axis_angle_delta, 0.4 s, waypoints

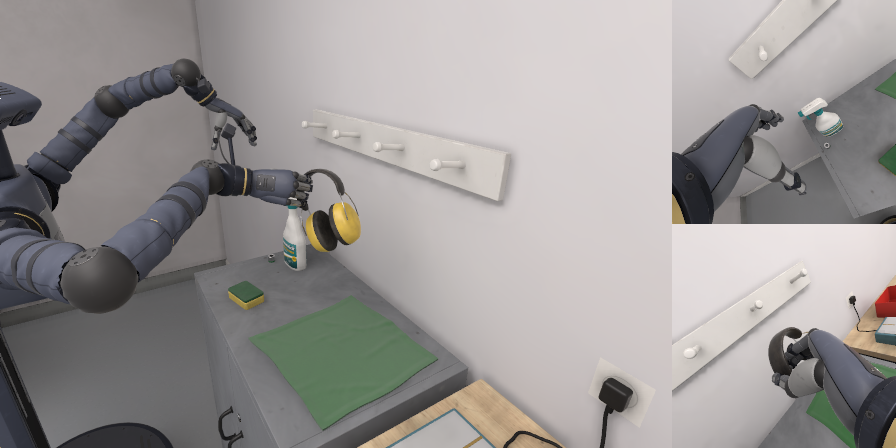R 659 -302 372, 83 42 -36, 48 -87 11, 5, tips 17 34 124, 22 56 127, 4 51 124, -12 48 121, -28 60 108. L 597 35 413, 0 0 -100, -100 0 0, 96, tips 15 12 123, 21 -106 124, 4 -106 125, -13 -107 122, -28 -104 102. Camera 278 -1098 645, 47 79 -39, 86 -51 0

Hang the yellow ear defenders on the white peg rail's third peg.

right position: 2.2 -1.2 3.4; rotation: 0.64 -0.02 -0.77 17.4; gripper: 0.0; thumb: -0.7 3.0 -1.3; index: -0.2 -2.4 -1.1; middle: 0.0 -0.6 -0.3; ring: 0.0 -0.3 -0.1; little: 0.0 0.0 0.0
left position: 0.0 0.0 0.0
